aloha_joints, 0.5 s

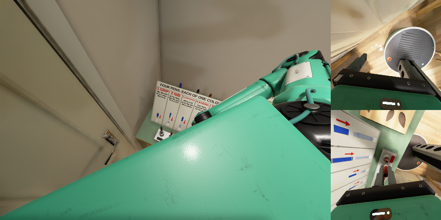R joints 55 64 -116 134 -146 65 16, 248 -276 967, 0 0 -100, -95 32 0, 11. L joints -36 24 -20 94 8 -53 25, 131 289 706, 0 0 -100, 0 -100 0, 110. Torso joints 903. Base. Head -26 60. Camera 112 -29 1677, 45 -22 -87, -43 -90 0
[-0.622, 0.417, -0.341, 1.645, 0.143, -0.921, 0.434, 1.00, 0.958, 1.123, -2.033, 2.340, -2.556, 1.140, 0.276, 0.10, 0.903, 0.000, 0.000, 0.000, -0.450, 1.050]

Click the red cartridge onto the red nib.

[-0.622, 0.417, -0.341, 1.645, 0.143, -0.921, 0.433, 1.00, 0.895, 1.068, -2.031, 2.258, -2.606, 1.099, 0.302, 0.00, 0.904, 0.000, 0.000, 0.000, -0.450, 1.050]
